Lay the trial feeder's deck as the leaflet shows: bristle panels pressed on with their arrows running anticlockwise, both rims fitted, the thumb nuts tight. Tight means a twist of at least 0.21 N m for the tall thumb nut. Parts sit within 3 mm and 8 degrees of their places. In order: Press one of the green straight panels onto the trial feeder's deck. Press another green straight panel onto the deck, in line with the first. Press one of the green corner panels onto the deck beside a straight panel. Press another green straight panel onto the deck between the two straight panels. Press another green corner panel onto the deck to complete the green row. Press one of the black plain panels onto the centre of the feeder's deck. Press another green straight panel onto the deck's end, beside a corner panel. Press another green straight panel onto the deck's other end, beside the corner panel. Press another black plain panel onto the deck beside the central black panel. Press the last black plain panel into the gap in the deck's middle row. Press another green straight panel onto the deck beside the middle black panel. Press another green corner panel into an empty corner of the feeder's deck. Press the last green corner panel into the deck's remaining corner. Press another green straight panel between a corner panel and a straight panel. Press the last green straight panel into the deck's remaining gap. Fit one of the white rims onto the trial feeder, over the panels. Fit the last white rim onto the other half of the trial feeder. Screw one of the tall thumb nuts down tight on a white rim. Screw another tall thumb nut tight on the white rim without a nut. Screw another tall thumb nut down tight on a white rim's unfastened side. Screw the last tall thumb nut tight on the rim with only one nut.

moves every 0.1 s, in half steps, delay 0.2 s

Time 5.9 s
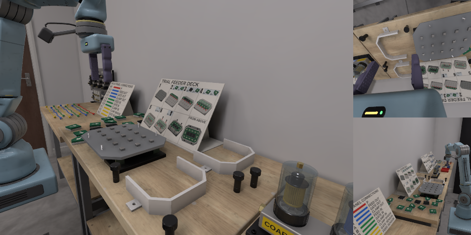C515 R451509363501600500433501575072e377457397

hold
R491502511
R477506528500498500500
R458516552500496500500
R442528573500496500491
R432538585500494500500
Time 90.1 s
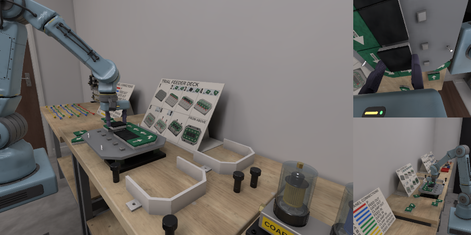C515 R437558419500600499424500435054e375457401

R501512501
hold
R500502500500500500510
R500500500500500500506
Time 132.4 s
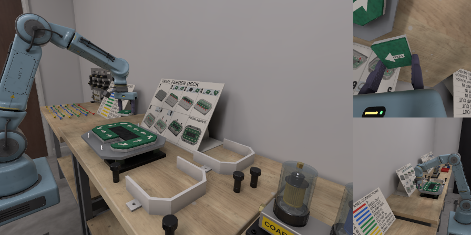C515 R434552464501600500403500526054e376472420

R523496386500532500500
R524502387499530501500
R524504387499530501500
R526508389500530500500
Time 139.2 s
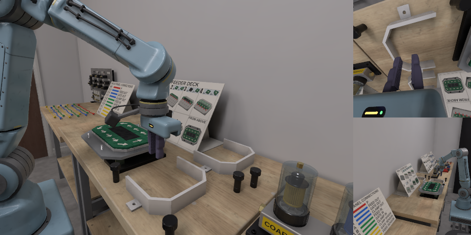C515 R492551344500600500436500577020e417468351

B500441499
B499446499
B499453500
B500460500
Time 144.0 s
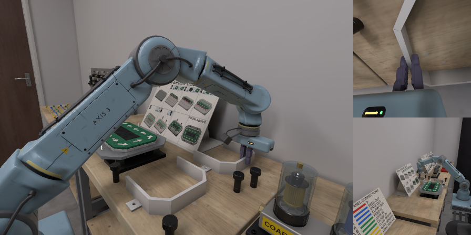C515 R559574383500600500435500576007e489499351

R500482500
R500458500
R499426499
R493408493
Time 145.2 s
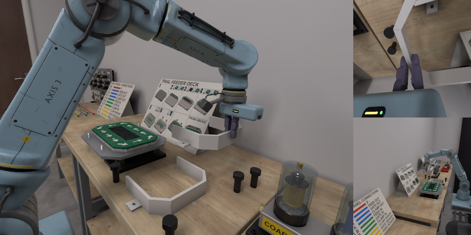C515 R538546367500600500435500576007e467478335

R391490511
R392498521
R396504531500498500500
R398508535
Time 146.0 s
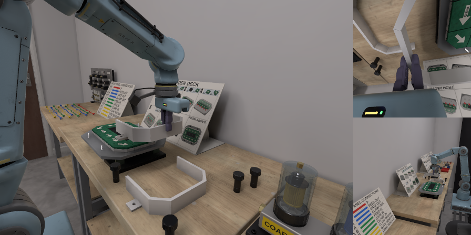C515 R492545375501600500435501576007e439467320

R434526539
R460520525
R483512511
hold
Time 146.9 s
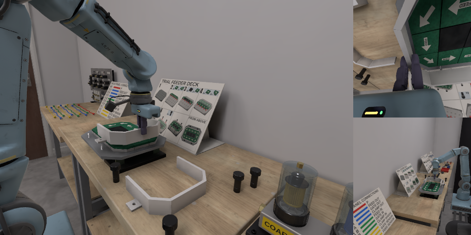C515 R475552385501600500435501576007e436467322

R501518501
R500518500
R500520500
R501520501
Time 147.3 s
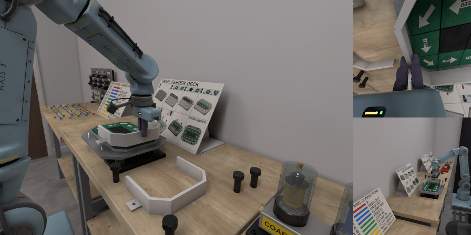C515 R475555386499600500434499576007e437468324

R500518500
R500516500
R500510500
hold
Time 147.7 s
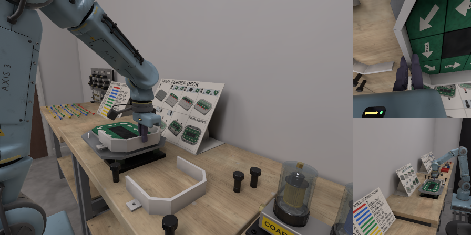C515 R475559386499600500434499576007e439468326

R500502500
hold
R500504500500500500517
hold
hold
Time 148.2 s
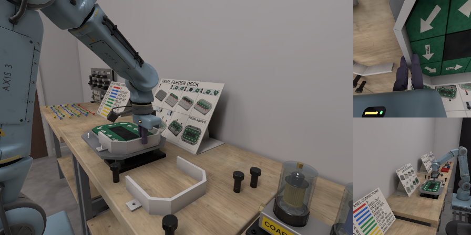C515 R475560386499600500434500575007e439468326

hold
R500498500
R497494503
R496486504
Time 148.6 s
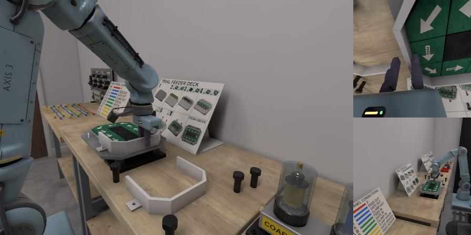C515 R475561386499600500434500576024e439468326

R496472504
R501456499
R519440476
R537434452
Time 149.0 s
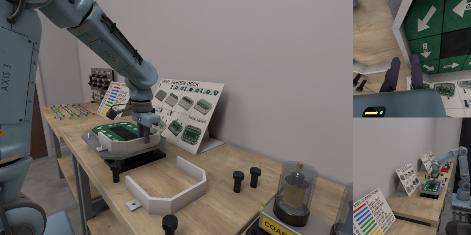C515 R474557387499600500435499576024e438468325

R555458430
R563492416
R569516410
R568526409
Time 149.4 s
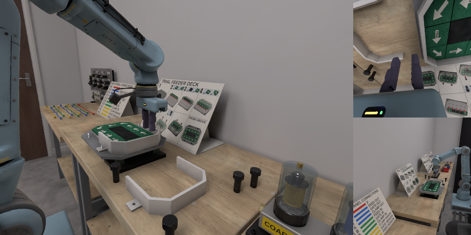C515 R482545377500600500434500576024e435466317

R566538413
R565544415
R562554417
R555560427501502499500
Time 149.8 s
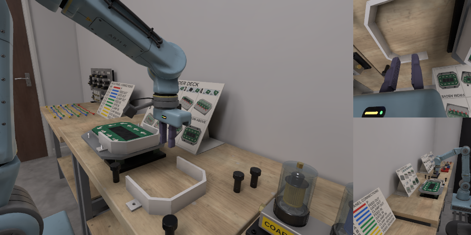C515 R497551358499600500434499575024e437466314

R537554450
R520542472
R509524489499500499500
R503508497
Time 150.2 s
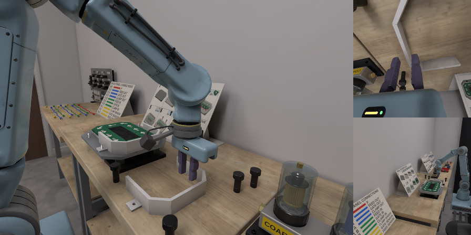C515 R508563342499600501435499576024e445468318

hold
hold
hold
hold
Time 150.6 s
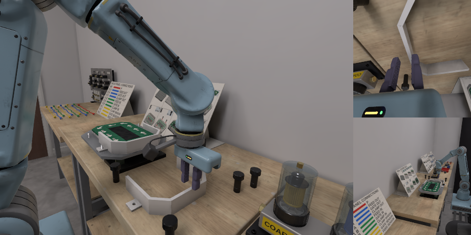C515 R509566341500600500435500576024e447468319

hold
R499500501
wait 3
R504510501
R508520503
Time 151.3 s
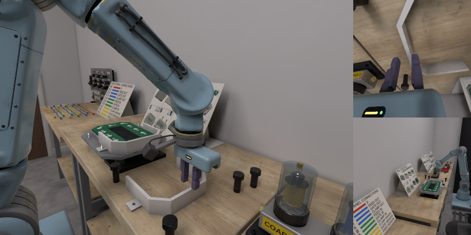C515 R509566341500600500435500576024e447468319

R507528502
R500530500
R500528500e512506519
R500524500
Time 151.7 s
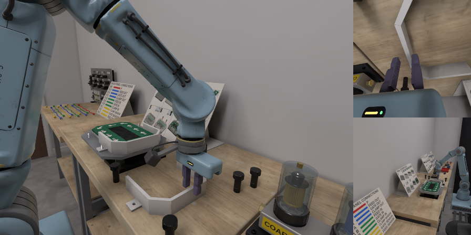C515 R510571341500600500435500576024e450469321

R500514500
R500504500500500500476
R501500499
hold
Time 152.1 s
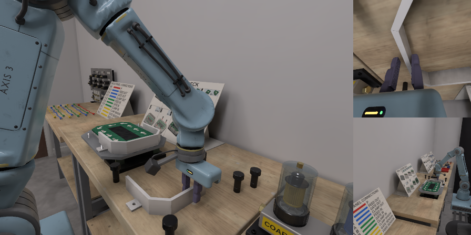C515 R510575341500600500435500576024e452470324

hold
hold
hold
R500500500
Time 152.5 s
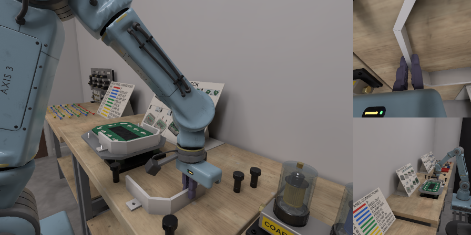C515 R511575341500600500435500576008e452470324

hold
hold
R500480500
R500456500
R500424500
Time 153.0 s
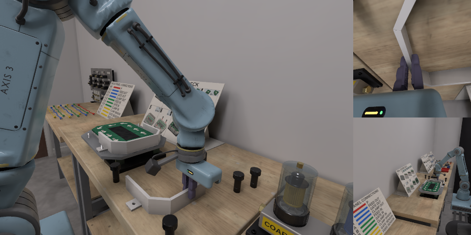C515 R511575341500600500435500576007e452470324

R499402504500496500500
R486398517500484500500
R474408534500472500500
R461424549501458501500
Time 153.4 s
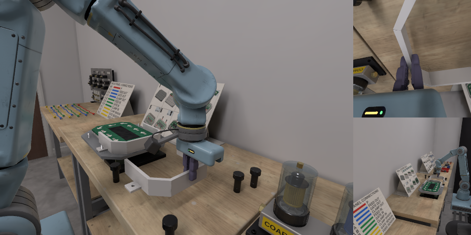C515 R510560341500600500434500575007e444468318

R451444559501448501500
R447458566501442501500
R444468569501440501500
R444476569500438500500
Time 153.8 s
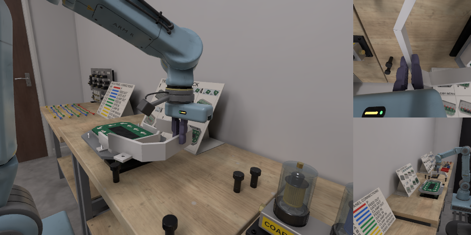C515 R502543351500600500414501552007e436466312

R444482569500438500500
R442486570501438501500
R442488570501438501500
R442490570501438501500
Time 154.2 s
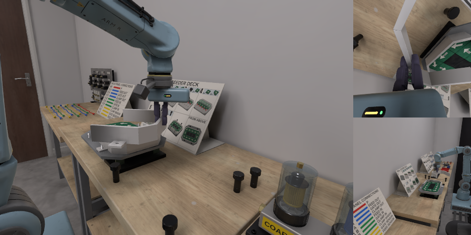C515 R490537366501600499400501507007e433466312

R442494570501438501500
R442496570501438501500
R442496567500438500500
R442498567500438500500
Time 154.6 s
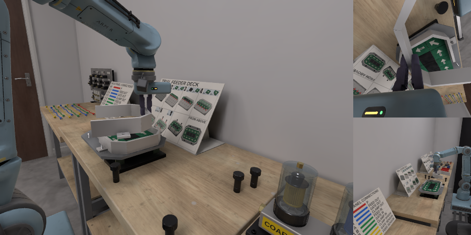C515 R477535382501600500409501459007e433466315

R442500570500440500500
R442502570499440501500
R442504570500438503500
R442504570501438501500
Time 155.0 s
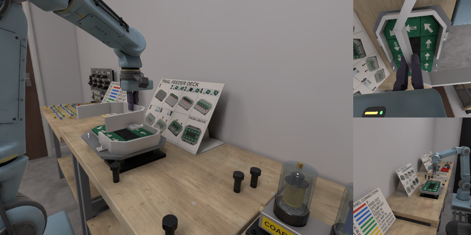C515 R464535397502600500438501422007e434467323

R442504567500438500500
R441506568500438500500
R444510569500440500500
R444510569500438500500
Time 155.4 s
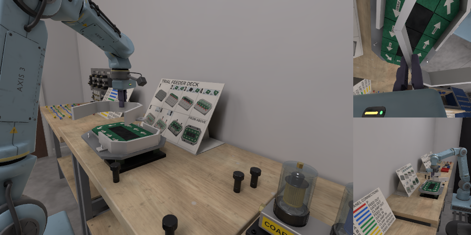C515 R451536412501600500482500402007e436470334

R444512569499438501500
R442514570499438501500e495528566
R445520567500442500500
R453536554500452500500
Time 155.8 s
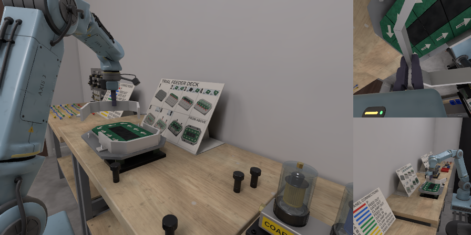C515 R438538428501600500530500405007e437475347

R467552541500464500500
R481554521500480500500
R494546506500494500500
R501526499
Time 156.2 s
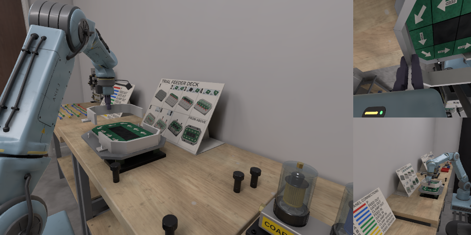C515 R428546440501600500563500422007e436481360

hold
hold
hold
R503502494
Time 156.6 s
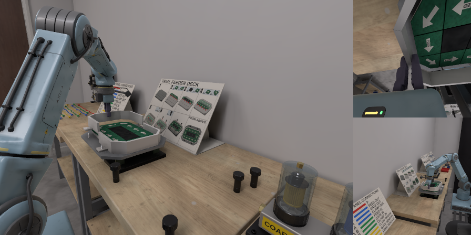C515 R427553441501600501565500424007e436482362

R504508487501500499500
R503508492
R500506497500498497500
R500508500
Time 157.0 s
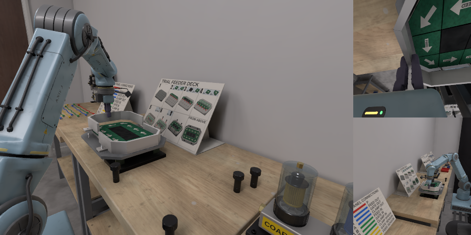C515 R428554439501600501565500424007e436481361

R500512500
R501516499
R500518500
R500518500
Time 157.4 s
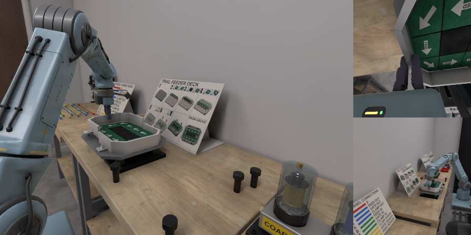C515 R428556439502600502566500425007e436482361

R500518500
R500510500
hold
hold
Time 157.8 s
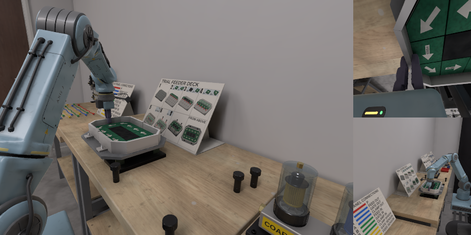C515 R428560439502600501566500425007e437483363

R499504499500500500517
hold
R500502500
hold
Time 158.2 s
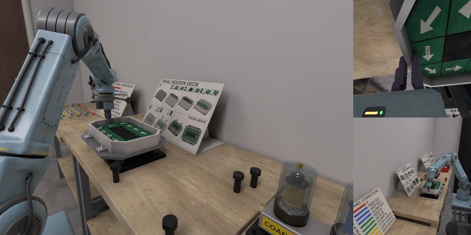C515 R428561439502600501566500425014e437483363

R501496499
R504492496
R504478496
R501460499
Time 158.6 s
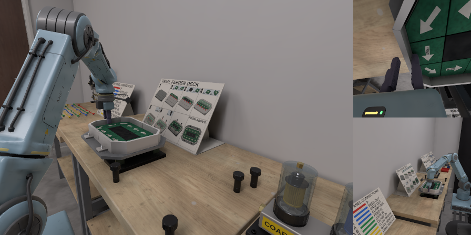C515 R428560439502600501566500425024e437483362

R507446479500514500514
R522442439500540500500
R532450407501558501500
R537468392500568503500
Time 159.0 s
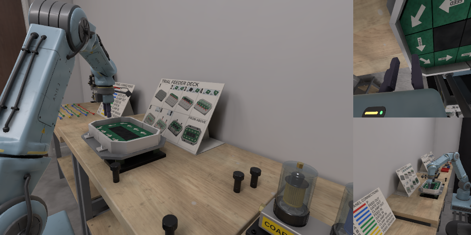C515 R430551435502600501559500420030e436480358

R538482387499572501500
R538490387499572501500
R538494387500572500500
R541498385499574501500
